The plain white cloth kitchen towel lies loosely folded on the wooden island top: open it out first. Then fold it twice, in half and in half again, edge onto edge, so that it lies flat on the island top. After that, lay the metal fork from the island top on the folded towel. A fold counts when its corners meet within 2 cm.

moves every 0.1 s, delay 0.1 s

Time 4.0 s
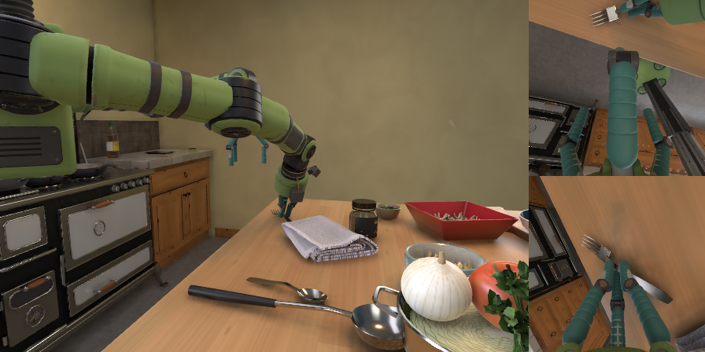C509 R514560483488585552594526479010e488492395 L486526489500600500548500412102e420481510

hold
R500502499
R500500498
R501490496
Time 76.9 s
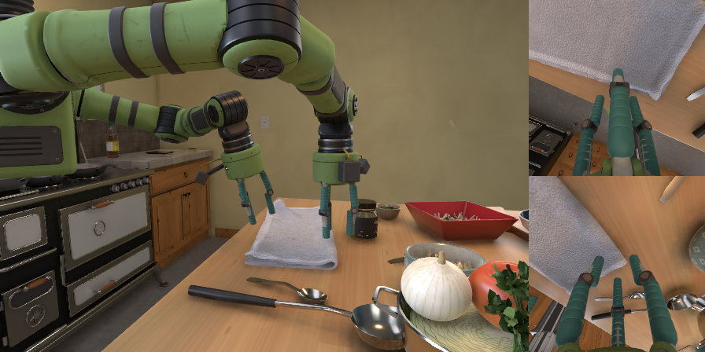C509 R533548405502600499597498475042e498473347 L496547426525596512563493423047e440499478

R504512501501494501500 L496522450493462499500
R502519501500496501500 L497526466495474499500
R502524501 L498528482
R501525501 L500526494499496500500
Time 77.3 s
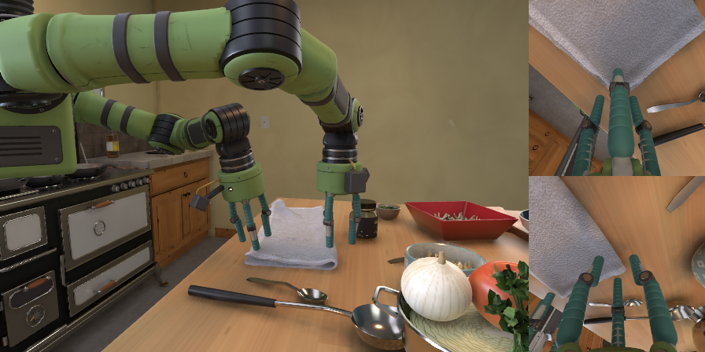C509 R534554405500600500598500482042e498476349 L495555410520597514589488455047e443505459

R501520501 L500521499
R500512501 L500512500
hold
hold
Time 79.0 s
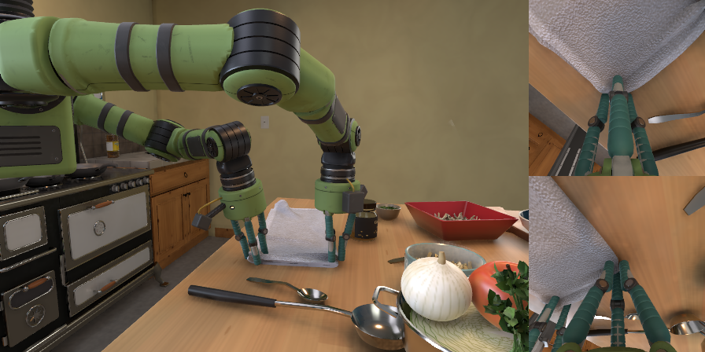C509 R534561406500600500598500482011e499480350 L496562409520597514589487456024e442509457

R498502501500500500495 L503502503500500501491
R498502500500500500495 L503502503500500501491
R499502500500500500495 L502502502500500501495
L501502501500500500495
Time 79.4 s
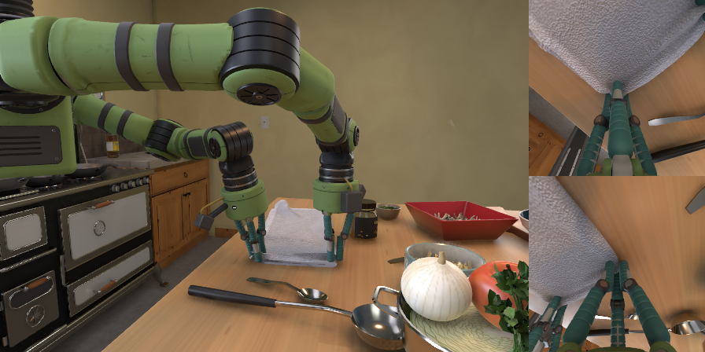C509 R533561406500600500598500482009e499480350 L496562410520597514589488456009e442509457

L501502501500500500495
L500502501500500500495
hold
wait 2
R500492505500500500500 L501491507
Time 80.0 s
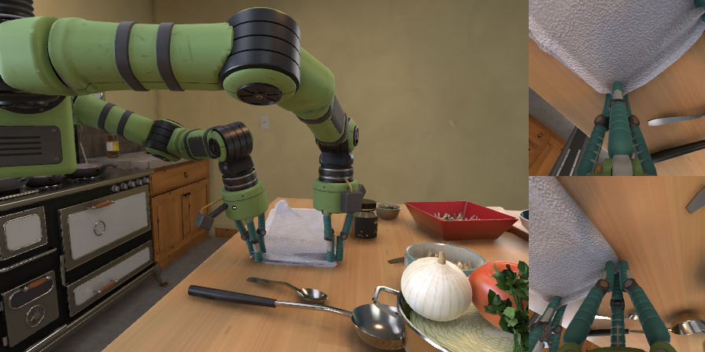C509 R533561406500600500598500482009e498480350 L496562410521597513589487456009e442509457

R501479511501501499500 L503478513499501500500
R503461520501502498500 L504459522498503499500
R503447525502503498500 L505446528497504498500
R503439528502504498500 L504437531497504498500
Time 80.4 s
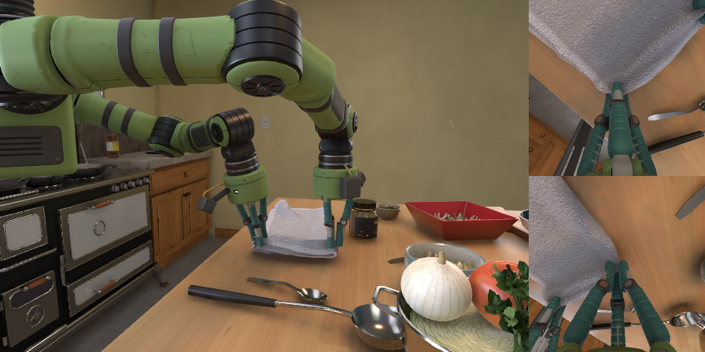C509 R534553410501600501598499481008e499477351 L498553415521597512588486455008e442506462

R503437529503504498500 L505435532497504498500e501468533
R504438528503504498500 L505435532497504498500e501458533
R504438527502504497500 L506435531497504498500e499455531
R503437524502504498500 L505434528496504497500e496450530
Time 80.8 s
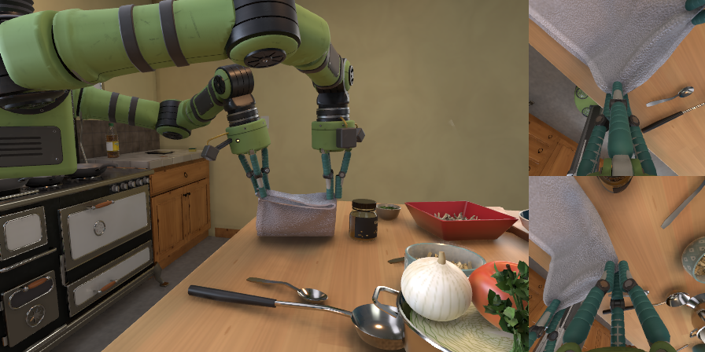C509 R535531420504600504597497476008e498468356 L499530426525597507585482451008e443496473

R501434520502503498500 L502433523496504496500e495453524
R498432510e495482512 L499431514494503494500e492451521
R496429500501501499500e490468505 L497430503493502493500e491457513
R495429492501501499500e488465502 L496429496493502491500e493462508
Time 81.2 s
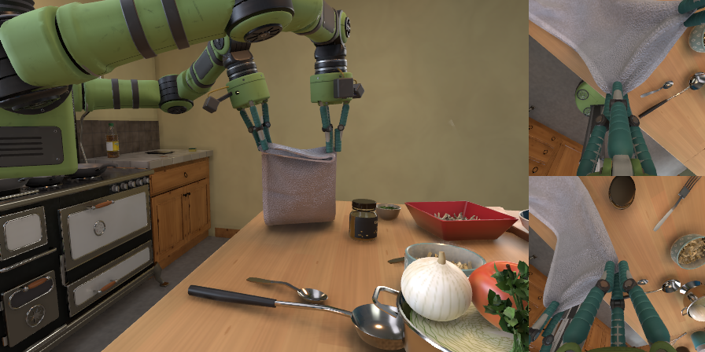C509 R535507426506600506596496473008e496459363 L500506434530595500582474449008e441479483

R495428489e485462502 L495429492493502491500e494467503
R494429487 L494430491493501490500e494466500
R493431485 L494431489492501490500e491461500
R491436476 L492436479491502490500e491463497
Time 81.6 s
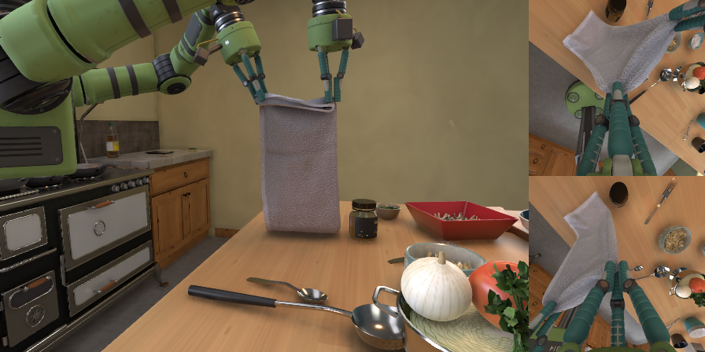C509 R533482422507600507596495472008e491447363 L498481431541591491577461450008e439466485

R489442465501501499500 L489442467489502490500
R487447455e485474470 L486448456488503490500
R488455455e482473471 L487455456489503491500
R496478483e487482495 L496478484496501496500
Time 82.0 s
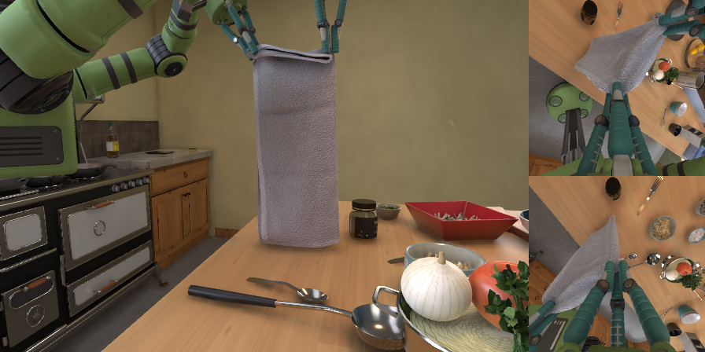C509 R529462410508599507596494472008e486438359 L494461420551583479570445454008e436454482

R506505520499500501500 L506504519504499501500
R514528550 L515527549508497506500
R519539563499500500500 L520538562509497507500
R519545561502500497500 L519544561508498508500
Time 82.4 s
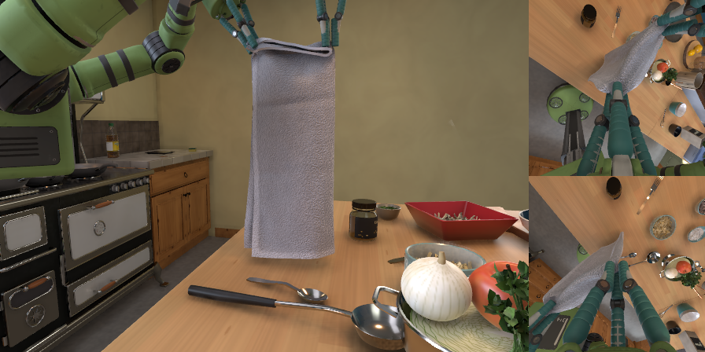C509 R531463416507600507596495472008e484435363 L496462425550585482571448453008e436453482

R516546554504500495500 L516546554508498507500
R513547549506500493500 L513546549508498506500
R513547549507500493500 L513547549508498506500
R514548553507500493500 L515548552508498506500
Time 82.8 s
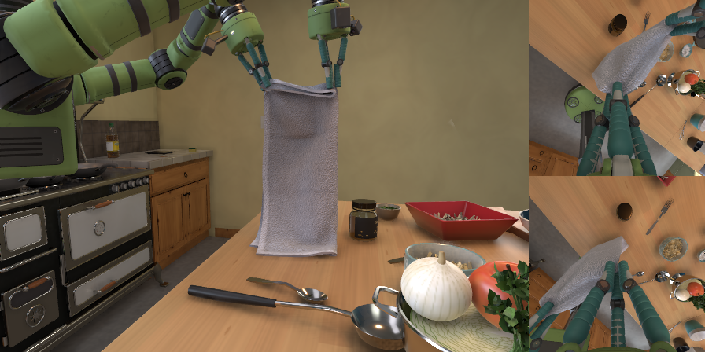C509 R536479435512599510596491472008e486443377 L502478444543590491576459451008e434462490

R516550555507500493500 L516549554507499506500e494519515
R516551554506500493500 L516550554507499506500e494518513
R515552550506500493500 L514551550507499506500
R512556541506500494500 L511555540506499505500
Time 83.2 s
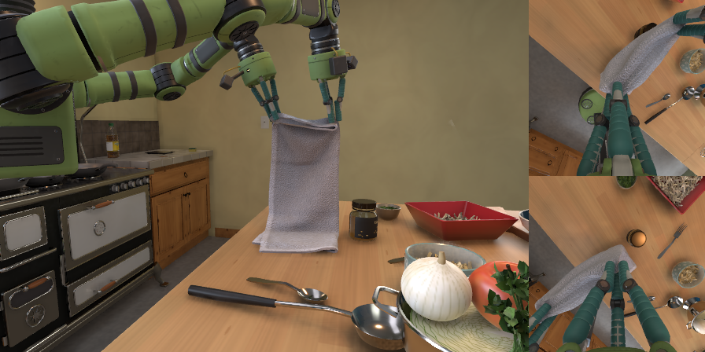C509 R542497454519597517595486471008e487453389 L508496464536593500580469449008e432469496

R509559532505500495500 L508558532506499504500
R507554522 L506554522
R506543515502500498500 L505543514503500501500
R504525508 L502526507502500501500
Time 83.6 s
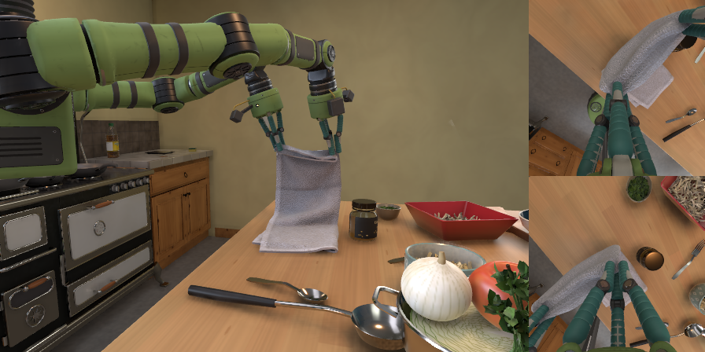C509 R545517465524595521594483471008e485466399 L511515474532595506582476448008e431478498

R501511503
R500502501501500499500
hold
hold
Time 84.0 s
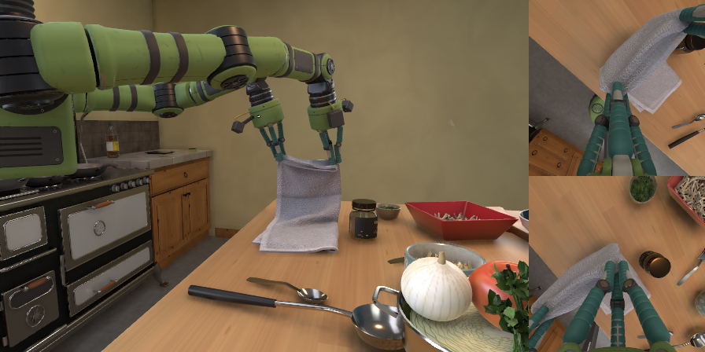C509 R545521466525594522594482471008e484470402 L511520476531595507582477447008e431482499

R501500500
hold
hold
hold
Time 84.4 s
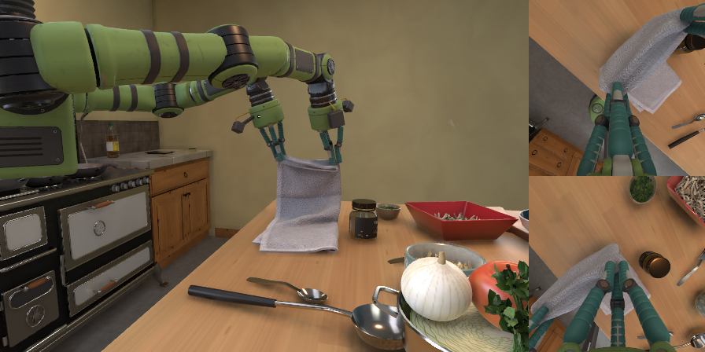C509 R545521466525594522594482471008e484470401 L511520476531595507582477447008e431482499

hold
R499490496500500500500 L499490496500500499500
R497479490499500501500 L497479490499500499500
R495463482497500503500 L495463482498501498500e501480498
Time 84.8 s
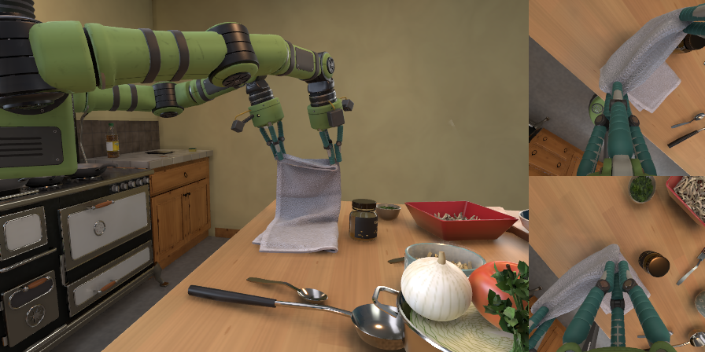C509 R545520465525594522594482471008e484470401 L511518475532595507582476447008e431481499

R493452475496501505500 L492452475497501498500
R492445471496500505500 L491445471496501497500
R491444469496500505500 L490445469496501497500
R490446467496500504500 L490446466495501496500
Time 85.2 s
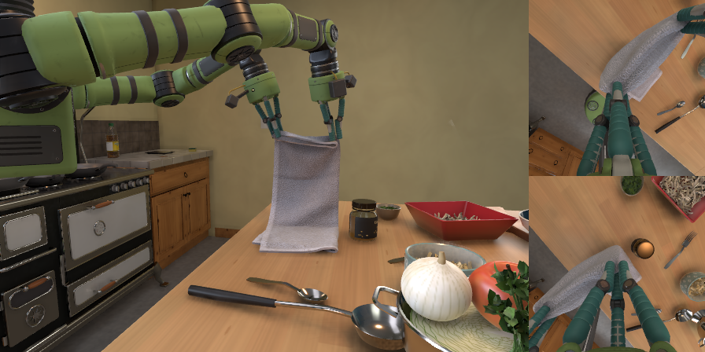C509 R543503457520596518595485471008e486460396 L508502467535594503580472448008e431474498

R490448464496500504500 L490449464494501494500
R489449462496500504500 L489450462494502494500
R488450461497500504500 L488451461494502493500e501476490
R488450461497500504500 L488450461494502493500
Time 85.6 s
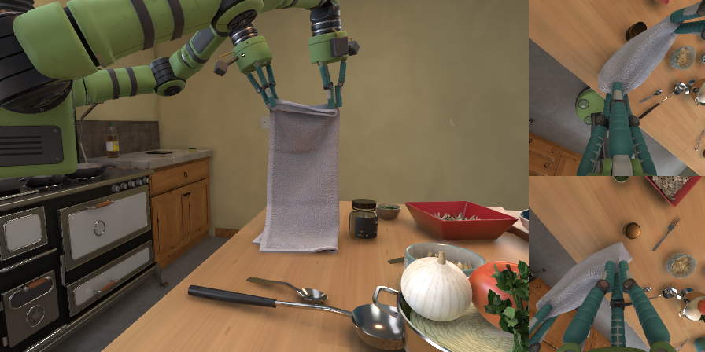C509 R539484445516598513595488472008e486449387 L505483454541591496577463449008e433466494

R489451460497500504500 L488451461493501493500
R489451460496500504500 L488452460493501493500
R488453459496500504500 L488454459493501493500
R487457456 L487457456492502492500
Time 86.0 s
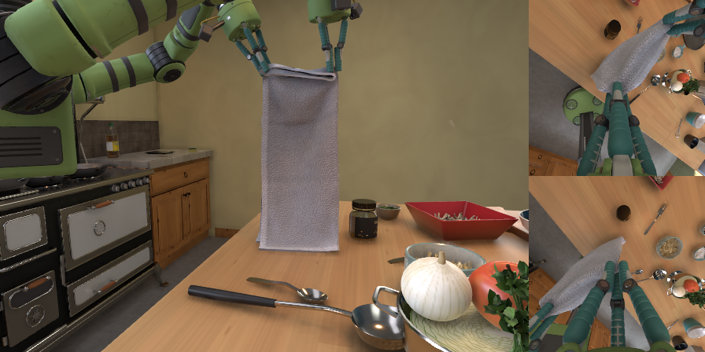C509 R535467430512599510596492472008e484441381 L500466440548587488573453451008e433457489

R486462452498500502500 L486462453491502492500
R485471450499500502500 L486471451491502493500
R486479451499500502500 L486479452492502495500
R488488455499500502500e496488455 L488488456493502497500
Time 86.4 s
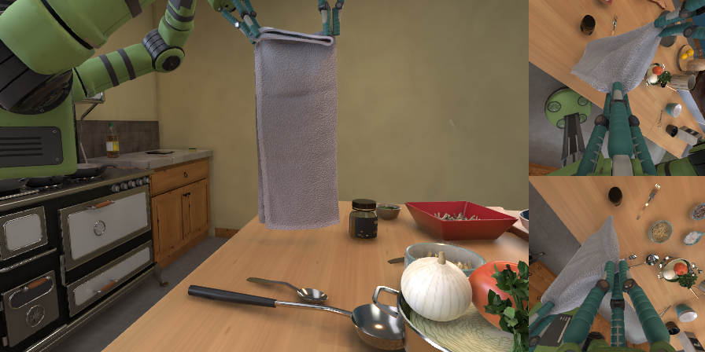C509 R530454414509599508596493472008e482434370 L495454424555581479568442455008e434451483

R490494461e494490459 L489494462494502499500
R491498470e494492466 L491499470
R493500478499500501500e494494476 L493500478497501500500
R496500487e495495487 L496500487
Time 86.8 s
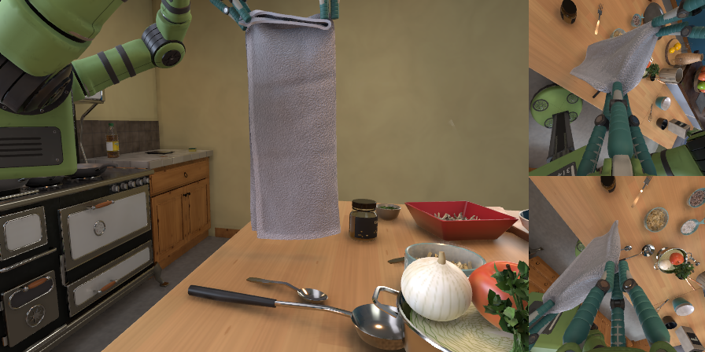C509 R527452401508599508596494472008e481431354 L491451410556578473566438457008e436449477

R498500494
hold
hold
hold
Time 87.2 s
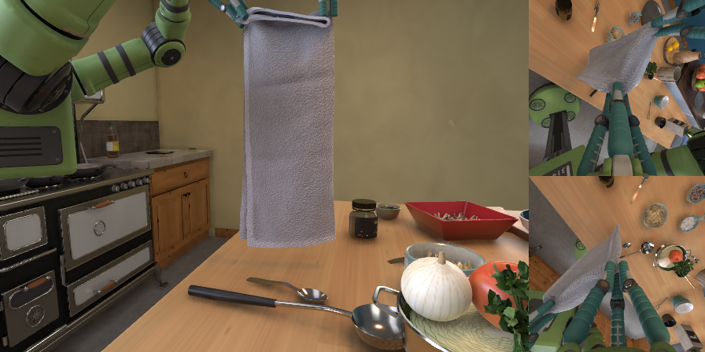C509 R526452398507599507596495472008e479429350 L491451408556578472566438457008e437449475

R500500500
hold
hold
hold
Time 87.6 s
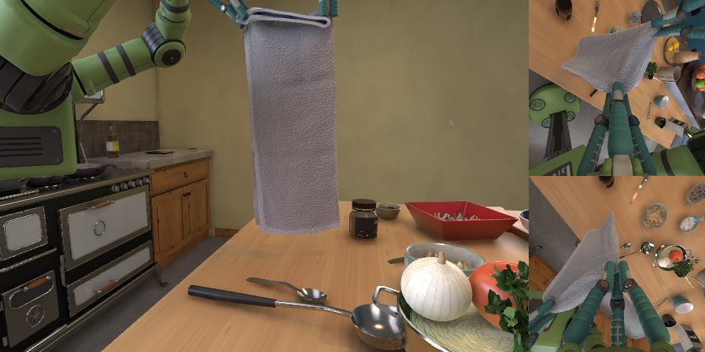C509 R526452398507599507596495472008e479429350 L491451408556578472566438457008e437449476

hold
hold
hold
hold
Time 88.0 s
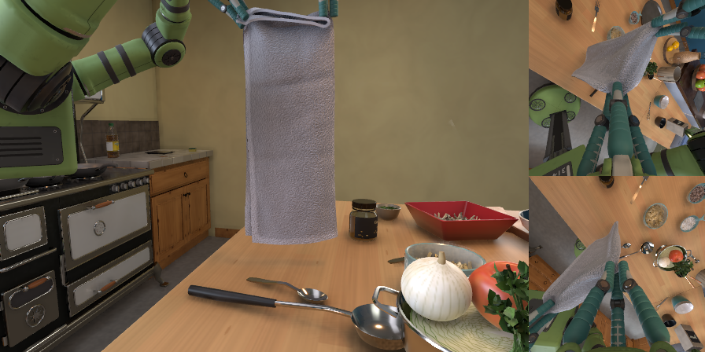C509 R526452398507599507596495472008e479430350 L491451408556578472566438457008e437449476

hold
hold
hold
hold
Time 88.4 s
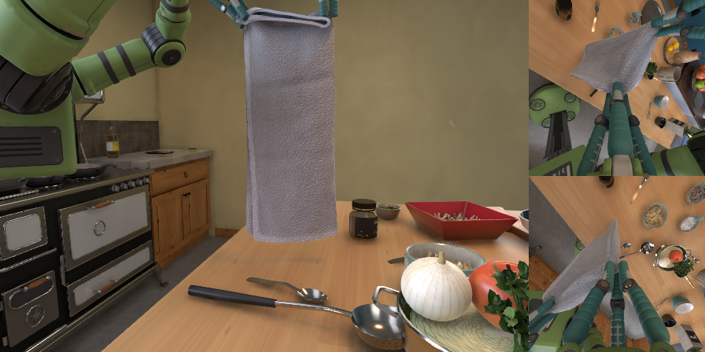C509 R526452398507599507596495472008e479430350 L491451408556578472566438457008e437449476

hold
hold
hold
hold
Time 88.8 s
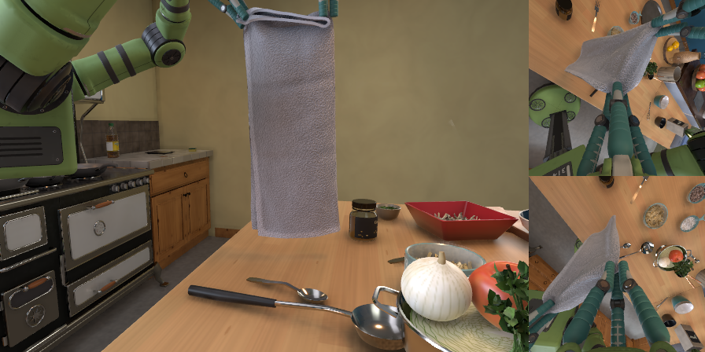C509 R526452398507599507596495472008e479430350 L491451408556578472566438457008e437449476

hold
hold
hold
hold
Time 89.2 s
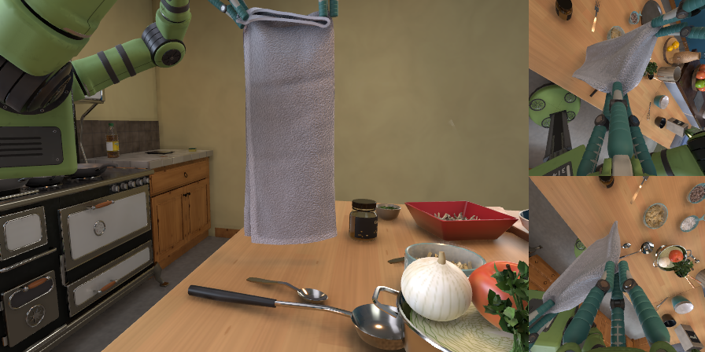C509 R526452398507599507596495472008e479430350 L491451408556578472566438457008e437449476

hold
hold
hold
hold
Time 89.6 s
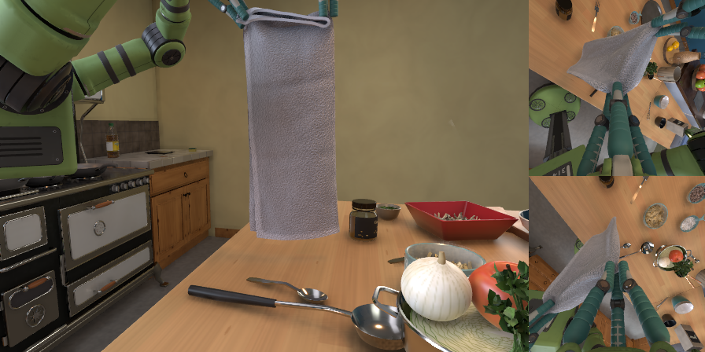C509 R526452398507599507596495472008e479430350 L491451408556578472566438457008e437449476

hold
hold
hold
hold
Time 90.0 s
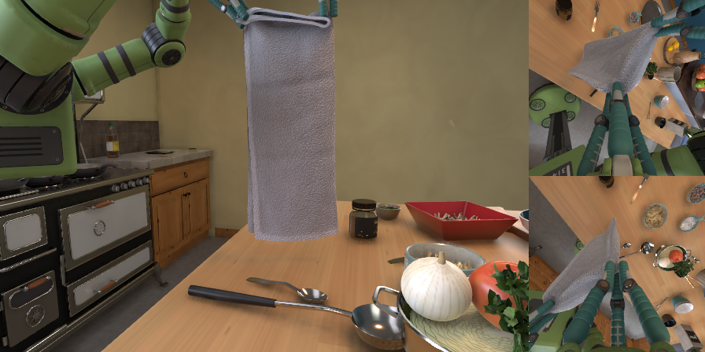C509 R526452398507599507596495472008e479430350 L491451408556578472566438457008e437449476

hold
hold
R501505504 L501504504
R503511509 L502509509502499501500
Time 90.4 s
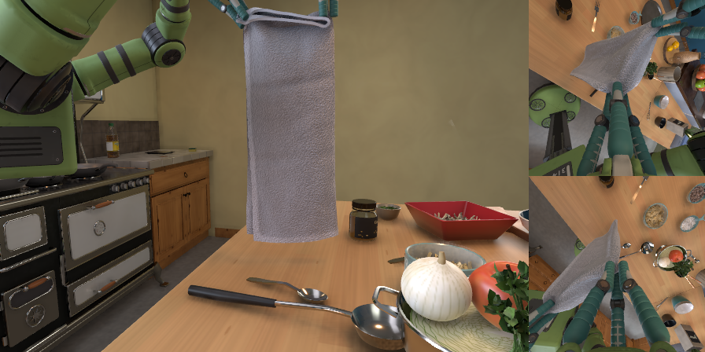C509 R526452398507599507596495472008e479430350 L491452408556578472566438457008e437449476

R505519516499500501500 L505517516504499503500
R506524522 L507522521505499504500
R507527526 L507525525506499505500
R507527529 L507524528506498505500e497508514
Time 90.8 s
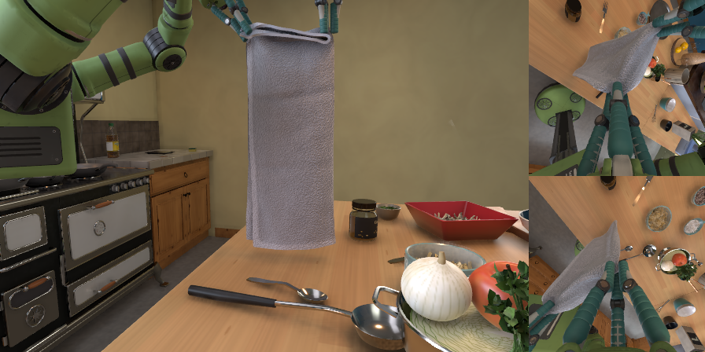C509 R528459404507600506596495472008e481431353 L492457413554581476568442455008e437451478

R506524530 L506523530506498505500
R506522532 L506521531506499505500
R505520533 L505519533506499505500
R506519534 L506518534506499505500
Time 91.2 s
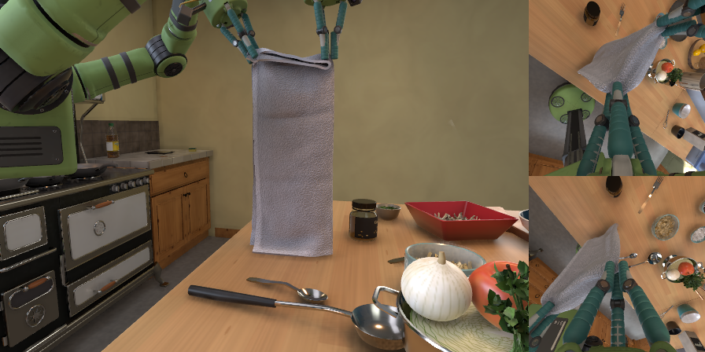C509 R530467415506600506596496472008e484435360 L495465424549585483572449453008e436454483

R506518534 L506518535506498504500
R506517535 L506517535506498504500
R505516535 L506516535506499504500
R505515535501500499500 L505515534505499503500
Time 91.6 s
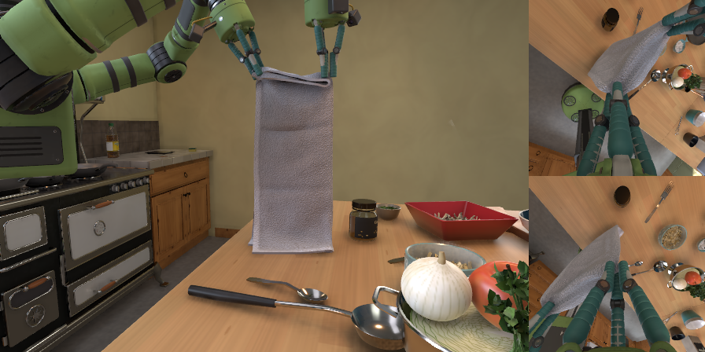C509 R532474427506600506596496472008e485438371 L497472436545589490575456451008e435458488

R504512530 L504513529504499503500
R503509523 L503510523503499502500
R502505513 L502506513
L501502505
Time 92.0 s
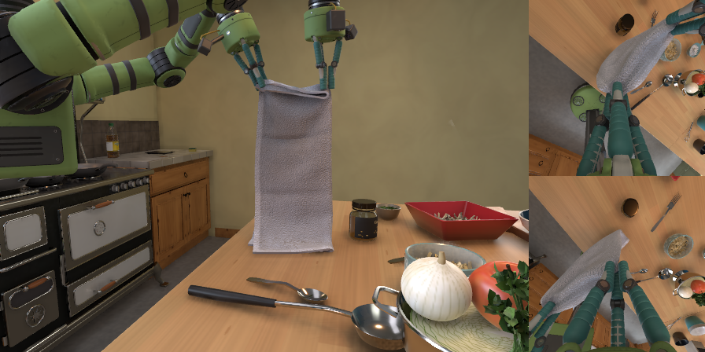C509 R533478437507600507596495472008e484443384 L499476446542591494577461450008e433460492

L500500500501500500500
hold
hold
hold
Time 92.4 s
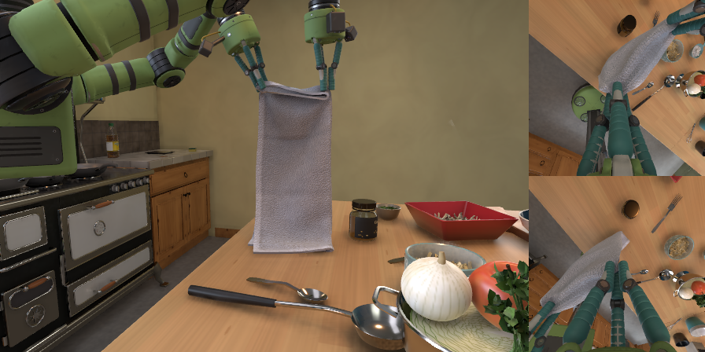C509 R534478438507599507596495472008e483444386 L499476447542591495577462449008e433461492

hold
hold
hold
hold
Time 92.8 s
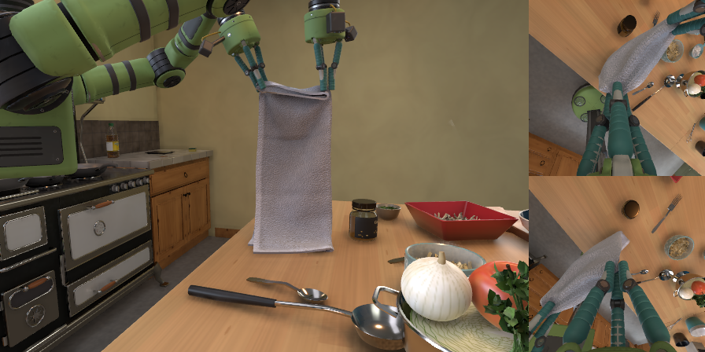C509 R534478438507599507596495472008e483444386 L499476447542591495577462449008e433460492

hold
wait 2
R497491495500504499500 L499490499501503498500
R493479489501508499500 L497479498501507496500
R488463481502513498500 L494464497502512493500
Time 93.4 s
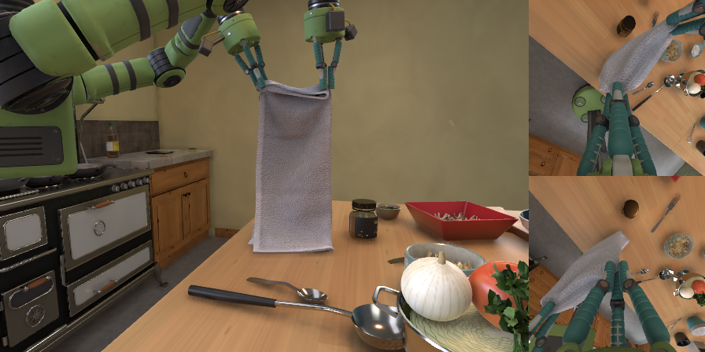C509 R533477437508599507595495470008e483443385 L499475447543590495576461448008e433460492

R482452476504516498500 L491454496502516491500
R478446473504519498500 L488448498503519489500
R474449473505521498500e484468465 L487450500504520489500e486481507
R470462478508524499500 L487463504508521490500
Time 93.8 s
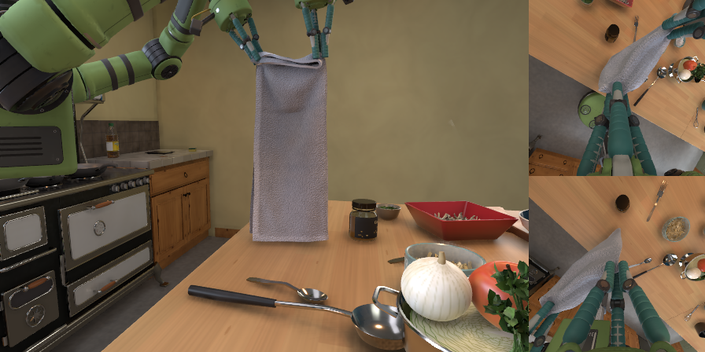C509 R527460429512599509587494452008e481434375 L496459446551585488560455433008e430455493

R466476485511526499500 L488477508514523492500
R461488489514527499500 L488488510518524493500
R458493490515528499500 L487493512520524494500e486493512
R456496491516528500500 L485496513520523494500e481491515
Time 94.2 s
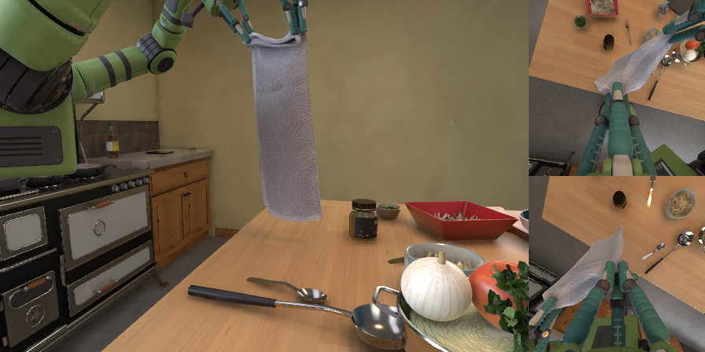C509 R515452423519597518568500427008e476425359 L491451449556582487534463414008e426450495

R454497492516528501500 L483497513520523494500e481493515
R452499494516528502500e485497461 L482498513519523495500
R450500497516527504500e491502467 L482500512519523496500
R449503500517526507500e500508473 L482501511520523497500
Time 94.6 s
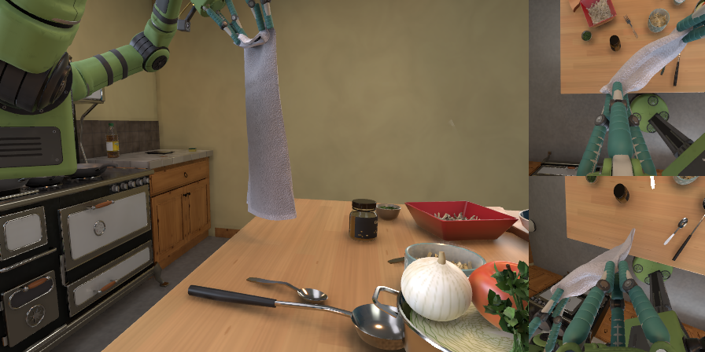C509 R499451421527592529540516410008e470422342 L485450453558581491506484401007e420448501

R448505502518524510500e505512478 L482503510520523498500e482494512
R447505503519524511500e505512482 L482504508520522499500e481493511
R445506503519524512500e503509486 L481505507520522499500
R446508504519524512500e500506488 L480507506520522499500
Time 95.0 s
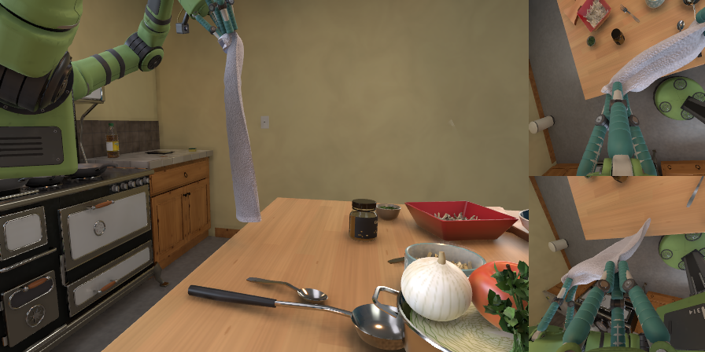C509 R480452421528587541510539409008e470425333 L479451456558581494479508403007e414447505

R449513504517522512500e499503493 L480511506519521499500
R454526505510515511500e500500501 L476525506513515504500e482504514
R460541505501508511500 L472541507507508510500e481508516
R467553506494503510500 L472553508503503514500e485514516
